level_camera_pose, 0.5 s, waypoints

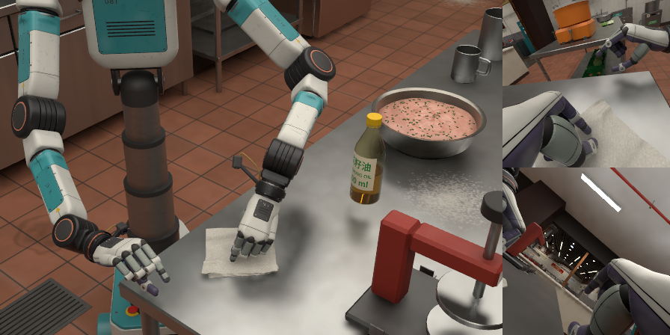R -171 860 908, 66 55 -51, 43 -84 -34, 27, tips 15 16 122, 15 79 123, 7 37 87, -8 32 78, -18 32 70. L -28 898 1042, -37 93 5, 13 0 99, 0, tips 16 -39 122, 16 -62 122, 6 -37 87, -9 -32 78, -18 -33 70. Camera 914, 0 55 84, 100 -1 0
R457715477566555449543416466027t500500500i500500500m500500500r500500500l500500500 L493724511463593505513500599000t500500500i500500500m500500500r500500500l500500500

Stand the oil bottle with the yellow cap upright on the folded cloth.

Ri500501500m499500500r500500499 L493724511463593505513500599008t498513500i500496500m500500499r500500499
